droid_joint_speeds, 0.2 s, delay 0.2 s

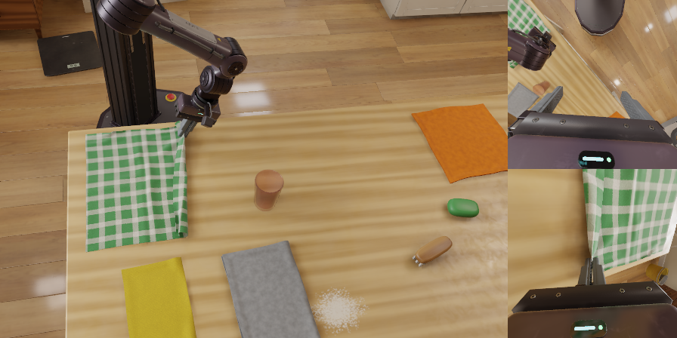R joints 94 37 -130 94 -76 5 10, 388 -303 26, -29 -28 -91, -64 -65 41, 3. L joints 143 -10 -128 65 -75 66 155, 511 -33 430, 0 0 -100, 0 100 0, 110. Torso joints 758. Camera 960 -1003 1101, -26 53 -80, 83 55 10

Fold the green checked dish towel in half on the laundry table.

[0.02, 0.09, 0.01, 0.08, 0.06, -0.07, 0.01, 0.79, 0.00, 0.00, 0.00, 0.00, 0.00, 0.00, 0.00, 0.00, 0.000]
